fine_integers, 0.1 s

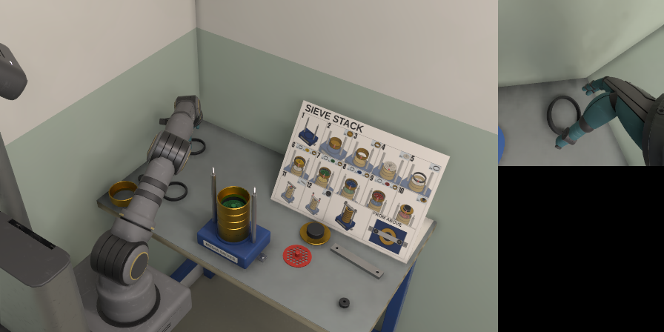R 632 259 46, 0 0 -100, 87 50 0, 81, tips 13 -14 102, 17 93 102, 3 93 104. Base. Camera -506 -713 1207, 63 42 -65, 56 -83 1
63154,25873,4558,15743,27160,-25,8060,1288,-1439,10177,1749,9289,10249,339,9338,10358,0,0,0

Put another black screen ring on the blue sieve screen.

63125,25851,1671,15736,27156,-27,8028,1291,-1470,10186,1755,9285,10252,344,9342,10353,-9,-6,3
